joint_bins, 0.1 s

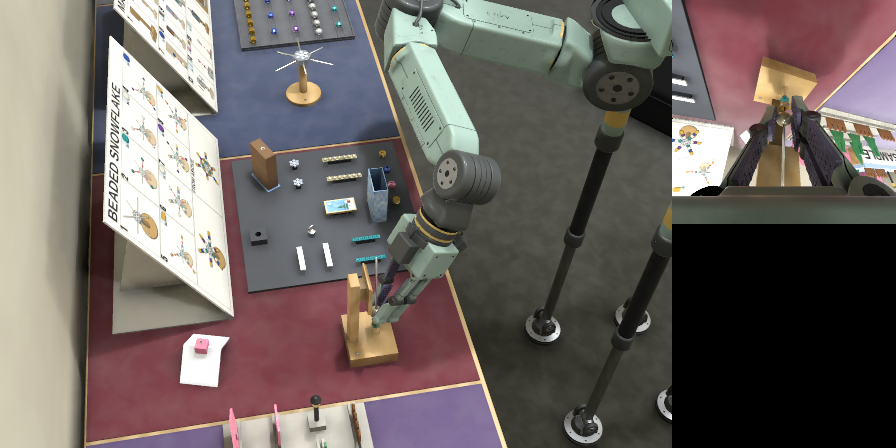R joints 22 103 -88 117 -107 79 -101, 684 304 78, 47 17 -87, -34 94 0, 18. Torso joints 615. Base. Camera 878 1019 1110, -11 -65 -75, -98 17 0

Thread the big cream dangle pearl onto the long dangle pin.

128 128 127 128 127 128 128 71 128 128 128 128
